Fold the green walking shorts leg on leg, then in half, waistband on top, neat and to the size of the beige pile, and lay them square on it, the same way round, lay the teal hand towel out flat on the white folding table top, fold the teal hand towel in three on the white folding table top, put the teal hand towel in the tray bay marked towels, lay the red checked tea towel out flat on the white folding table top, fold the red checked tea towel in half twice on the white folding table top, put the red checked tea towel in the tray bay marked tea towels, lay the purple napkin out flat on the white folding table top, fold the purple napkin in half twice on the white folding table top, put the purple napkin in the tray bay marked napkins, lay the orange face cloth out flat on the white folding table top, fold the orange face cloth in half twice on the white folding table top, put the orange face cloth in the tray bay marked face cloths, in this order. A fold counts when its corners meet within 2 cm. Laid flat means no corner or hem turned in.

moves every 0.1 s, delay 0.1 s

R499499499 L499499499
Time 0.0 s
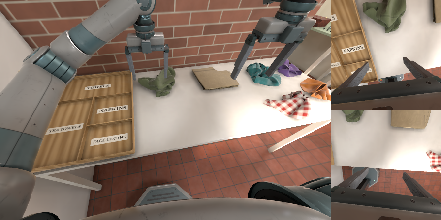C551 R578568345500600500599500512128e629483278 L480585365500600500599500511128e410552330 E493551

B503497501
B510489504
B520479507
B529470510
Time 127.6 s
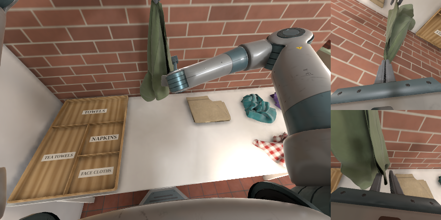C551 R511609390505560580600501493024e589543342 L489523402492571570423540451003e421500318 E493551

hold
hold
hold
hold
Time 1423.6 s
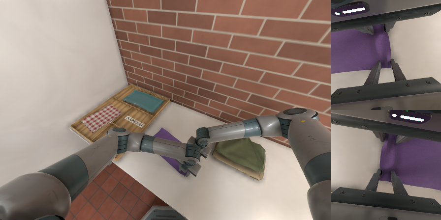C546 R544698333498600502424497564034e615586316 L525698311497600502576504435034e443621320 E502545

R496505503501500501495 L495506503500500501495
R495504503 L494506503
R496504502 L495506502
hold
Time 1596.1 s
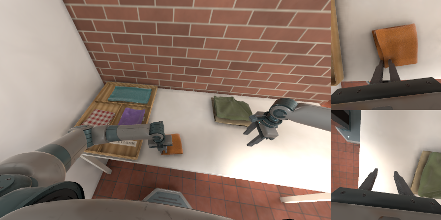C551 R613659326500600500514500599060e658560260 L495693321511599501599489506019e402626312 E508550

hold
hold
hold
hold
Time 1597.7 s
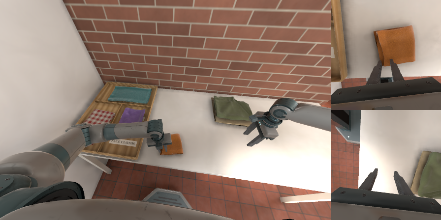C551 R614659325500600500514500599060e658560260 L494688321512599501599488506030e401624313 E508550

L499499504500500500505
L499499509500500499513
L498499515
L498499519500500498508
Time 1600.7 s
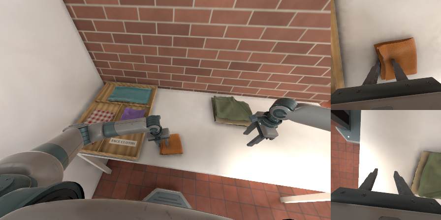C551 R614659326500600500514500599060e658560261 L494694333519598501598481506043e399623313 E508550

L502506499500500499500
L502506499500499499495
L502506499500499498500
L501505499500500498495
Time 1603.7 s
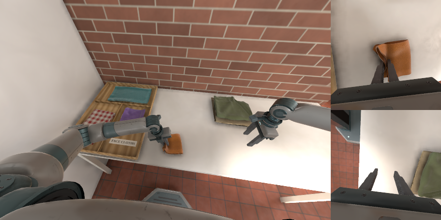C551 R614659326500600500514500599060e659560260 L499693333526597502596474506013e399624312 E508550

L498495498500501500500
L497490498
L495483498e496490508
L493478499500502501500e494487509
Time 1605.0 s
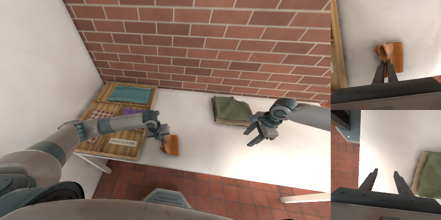C551 R614659325500600500514500599060e658560260 L496684333525597501597475504011e396619314 E508550

L493490499
L488483499500502499500
L484479498500503500500
L480476498500504500500
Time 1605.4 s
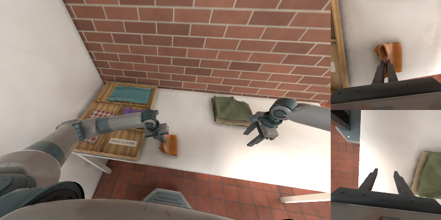C551 R614659325500600500514500599060e658560260 L494681333526597501597474502011e393617314 E508550

L478475497
L477475497500503499500
L477475496500503499500
L475475496499504499500
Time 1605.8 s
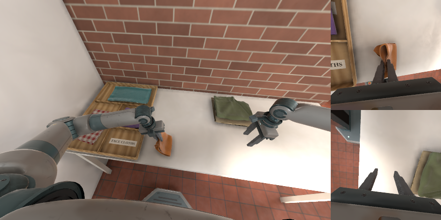C551 R614659325500600500514500599060e658560260 L488674332526597500597474500011e388613314 E508550

L472475496499504499500
L470475497500504499500
L469476498500504499500
L467479499500504498500
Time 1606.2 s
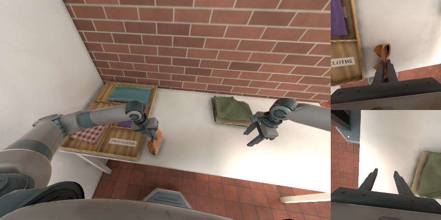C551 R614659325500600500514500599060e659560260 L480666331527596499596473496011e380607313 E508550

L465482499
L462485499500503498500
L459488499500504498500
L458490500500504498500
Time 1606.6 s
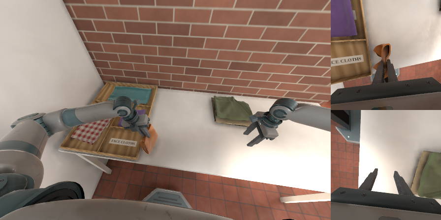C551 R614659325500600500514500599060e659560260 L470660331528596498596472493011e370601308 E508550

L459491500499504498500
L460493499499503498500
L462495500500503497500
L464497500
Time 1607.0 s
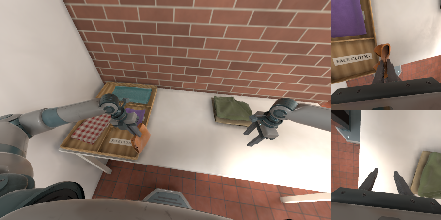C551 R614659325500600500514500599060e659560260 L456658332530595496595470489011e356592299 E508550

L466500500500502498500
L467503500500502498500
L469505500500501498500
L473506501500501498500
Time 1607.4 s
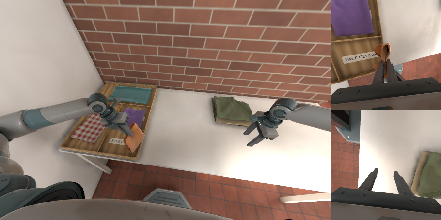C551 R614659325500600500514500599060e659560260 L445658332532595495594468487010e350586291 E508550

L479506500500501498500
L486504500
hold
hold
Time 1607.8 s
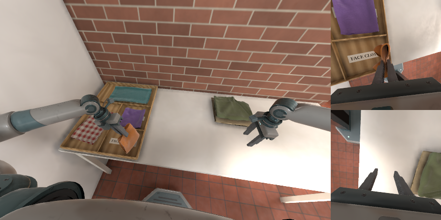C551 R614659326500600500514500599060e659560260 L439660332534594495593466487010e347583288 E508550

hold
hold
hold
hold
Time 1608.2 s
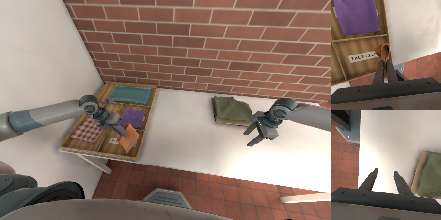C551 R614659325500600500514500599060e659560260 L438660332534594495593466487010e347583287 E508550

L501499499
hold
hold
hold
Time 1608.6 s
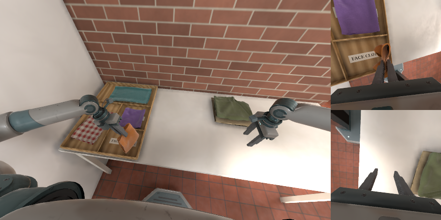C551 R614659325500600500514500599060e659560260 L439660332534594495593466487010e347583288 E508550

hold
hold
hold
hold
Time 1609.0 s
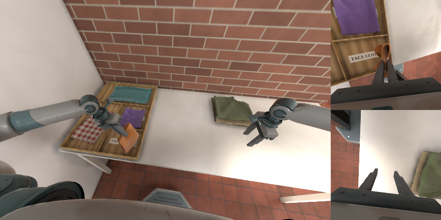C551 R614659325500600500514500599060e659560260 L439660332534594495593466487010e347583288 E508550

L500504501500499499500e501500503
L500509503500497499500
L500514504500495498500
L498518505500494498500
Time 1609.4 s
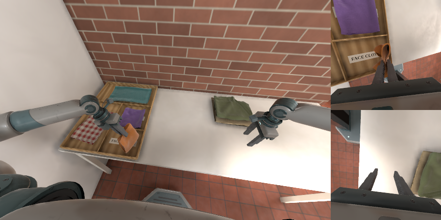C551 R614658325500600500514500599060e659559260 L439661333534594495593466488010e347583288 E508550

L494519505500494497500
L488518505501495497500
L482517505501496496500
L479515505500496496500
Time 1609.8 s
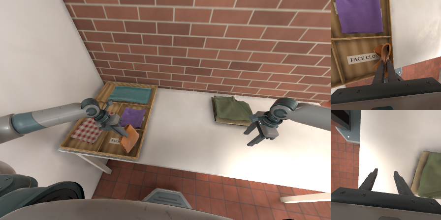C551 R614658325500600500514500599060e659559260 L437666335536593497593463494010e346584287 E508550

L478514505500497496500
L478513504
L478512504500499497500
L478513503500500497500
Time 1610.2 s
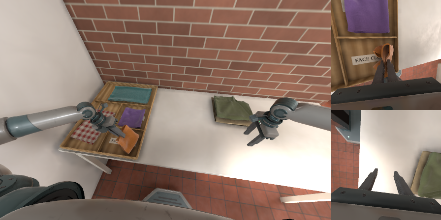C551 R614658326500600500514500599060e659559260 L431671337540592498592460497010e344583283 E508550

L480513503500500496500
L480514502500500496500
L482515502500499496500
L483515501500500496500
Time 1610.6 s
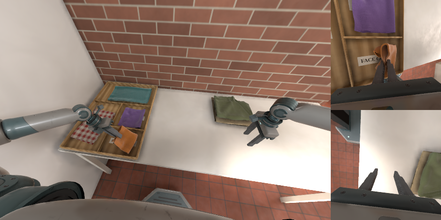C551 R614658326500600500514500599060e659559260 L424675338543590498590457497010e343582280 E508550

L486515501500500496500
L487515501500500496500
L489514501500499495500
L491513501500500495500
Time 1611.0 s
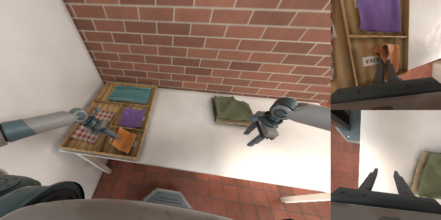C551 R614658326500600500514500599060e659559260 L419681338547588498588453497010e343583278 E508550

L493511500500500496500
L495508500500500497500
L497505499
hold
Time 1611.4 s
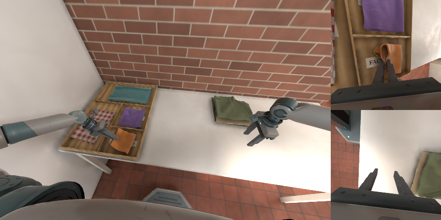C551 R614658326500600500514500599060e659559260 L417685339551586498586449497010e343584278 E508550

hold
hold
L497502499500500498500
L495504499
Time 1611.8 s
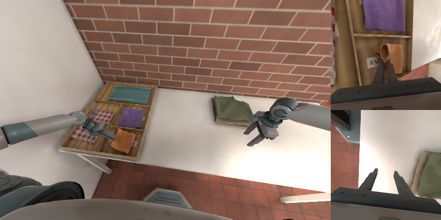C551 R614658326500600500514500599060e659559260 L417685339551586498586449497010e343584278 E508550

L495504499
hold
hold
L500499499500500499500
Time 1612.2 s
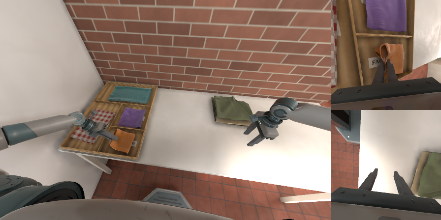C551 R614658326500600500514500599060e659559260 L415687339552585498585448497010e343585277 E508550

hold
hold
hold
L496498499500500500514
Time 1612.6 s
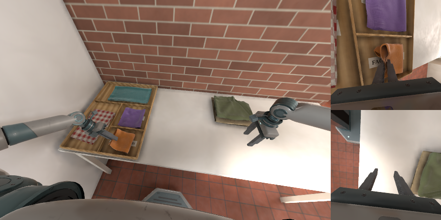C551 R614658326500600500514500599060e659559260 L415687339553585498585447497010e343585277 E508550

L491496499500500500526
L486494499500500503500
L483492499501500507508
L485489499501500512500
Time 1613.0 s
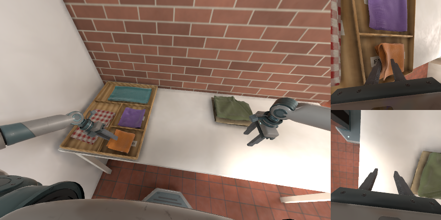C551 R614658326500600500514500599060e659559260 L412685339551586498586449497044e342583276 E508550

L489487499501500516500
L492484500501500519500
L494482500501500521500
L497478501501500521500
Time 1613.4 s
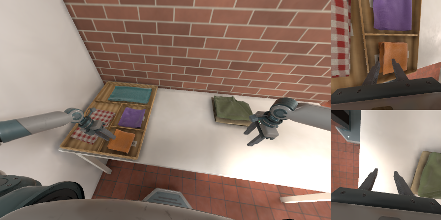C551 R614658326500600500514500599060e659559260 L409682339537593498593463497044e341580277 E508550

L500476501501500520500
L503476501501500518500
L504479500501500514500e508501517
L503486500501500509500
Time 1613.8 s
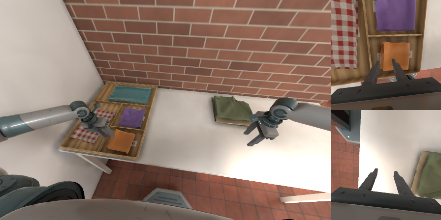C551 R614658326500600500514500599060e659559260 L409675339516599499599484496044e342579280 E508550

L502492500500500505500
hold
hold
hold
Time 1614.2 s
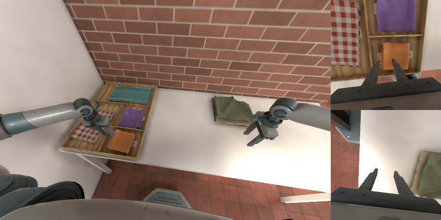C551 R614658326500600500514500599060e659560260 L410673339510599499599490496044e344580283 E508550

hold
L498505492500502500496
L496511486500505500489
L495518480500508500500
L495522477500510500493
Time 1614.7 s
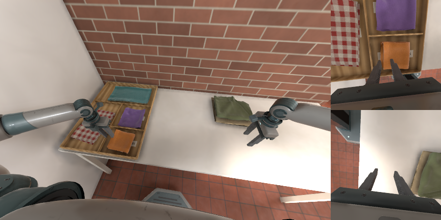C551 R614658325500600500514500599060e659559260 L409674338510599499599490495033e343580283 E508550

L495525479501512500500
L495526483501512501500
L497524489500510501500
L499522494
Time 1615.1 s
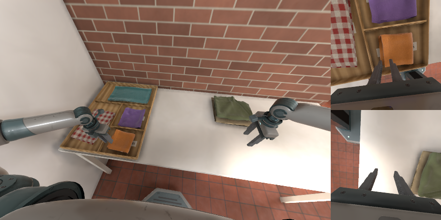C551 R614658326500600500514500599060e659560260 L407683331510600498598490481026e343582280 E508550

L501517499500503500500
L501512500500501500503
hold
L500503499500500500496
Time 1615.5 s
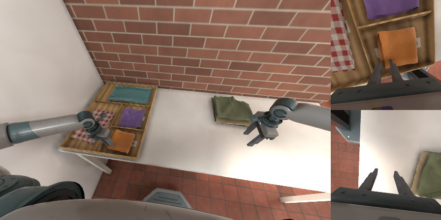C551 R614658326500600500514500599060e659559260 L407688331509600497597490478030e344584281 E508550

hold
hold
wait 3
L500501499
L499503499
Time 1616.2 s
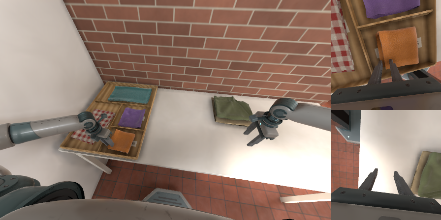C551 R614658326500600500514500599060e659560260 L407689331509600497597490478026e344584281 E508550

L499506500
L499508500
L500510500
L500510499
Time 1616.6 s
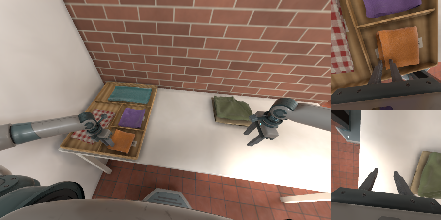C551 R614658326500600500514500599060e659560260 L407690331509600497597490478026e344585281 E508550

L500509499
L499508500
hold
hold
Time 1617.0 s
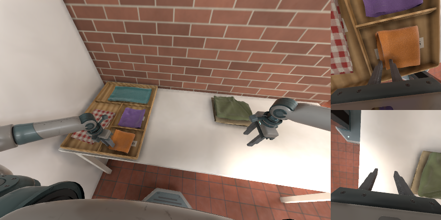C551 R614658326500600500514500599060e659560261 L407692331510600497597490478025e345586282 E508550

hold
L499507500500500500497
hold
L498507499500500500497
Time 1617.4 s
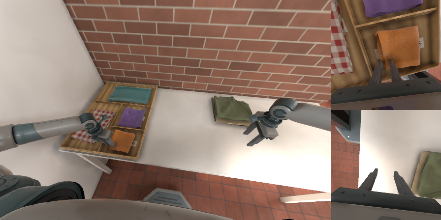C551 R614659326500600500514500599060e658560261 L407692332510599497597490478023e345586282 E508550

L497507500
L496507499500500500497
L496507500500500500495
hold
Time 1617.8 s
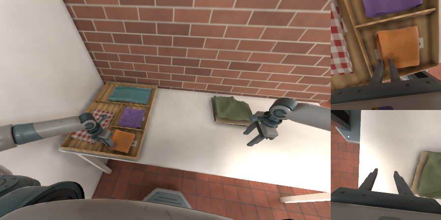C551 R614659326500600500514500599060e658560261 L407692332511599497597489477019e344586282 E508550

L495506500500500499496
hold
L494506500
L494507500500499500500
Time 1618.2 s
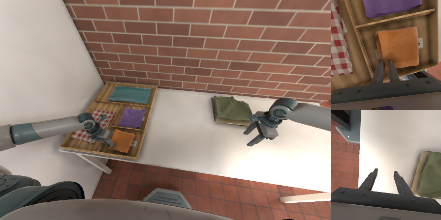C551 R614659326500600500514500599060e658560261 L407692332513599497596487477016e344585282 E508550

hold
hold
hold
hold
L496507499500500501497
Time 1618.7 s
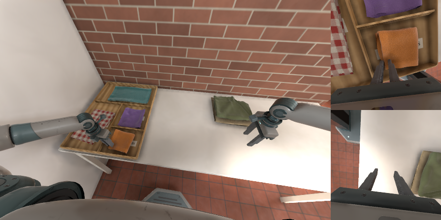C551 R614658326500600500514500599060e658560261 L406692332514599497596486478016e343585281 E508550

L496507499500500501504
L495506499
hold
hold
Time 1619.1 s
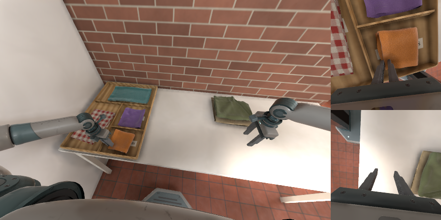C551 R614658326500600500514500599060e658560261 L406692332514599497596486478013e343585281 E508550

hold
L496504498500500501500
L497501498500500501514
L498497498
L501492498499500500495
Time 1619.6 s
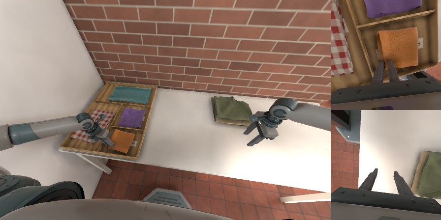C551 R614658326500600500514500599060e658560261 L406691332514599497596486478027e343584280 E508550

L500487498
L499483499500500500504
L499481499
L499483499
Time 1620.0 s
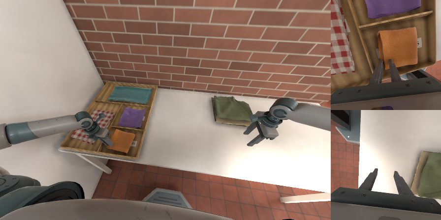C551 R614658326500600500514500599060e659559260 L406689331514599497596486478026e343583280 E508550

L499488499
hold
hold
hold
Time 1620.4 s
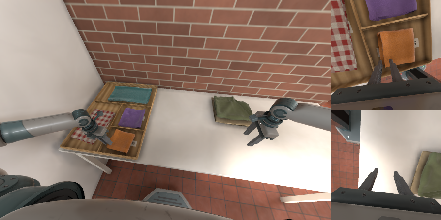C551 R614658326500600500514500599060e659559260 L406684331514599497596486478026e342581279 E508550

hold
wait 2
L500500496496500502496
L500501492492501505490
L501502488487501507500
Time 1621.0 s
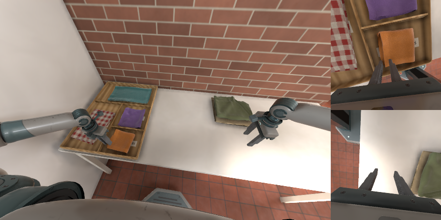C551 R614658326500600500514500599060e659559260 L406684331513599495597486478016e342581279 E508550

L501503485484502509494
L501503484482502510500
L500503481481503511497
L501502481480503512500
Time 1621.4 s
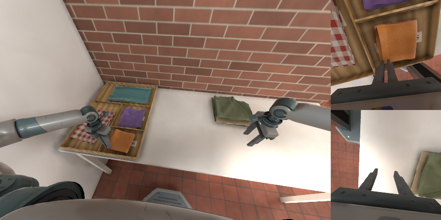C551 R614658326500600500514500599060e659559260 L406685326504598478597492478004e346586285 E508550

L501502481480503511495
L501501485483502510500
L500500488487501508500
L500499492492501505500
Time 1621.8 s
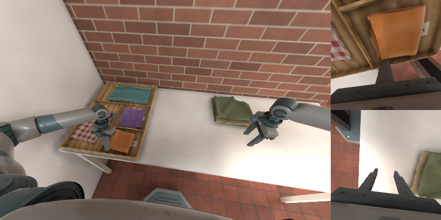C551 R614658325500600500514500599060e659559260 L406686321491590458597498476000e355594294 E508550

hold
hold
L500500499499500501500
hold
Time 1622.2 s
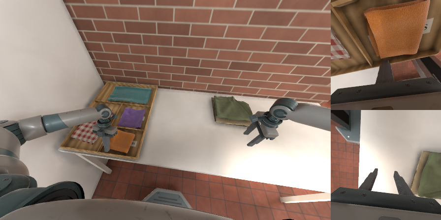C551 R614658325500600500514500599060e659559260 L406686320489589455597500476000e356594296 E508550

hold
L500503500
L500507500
L500511500e504503504
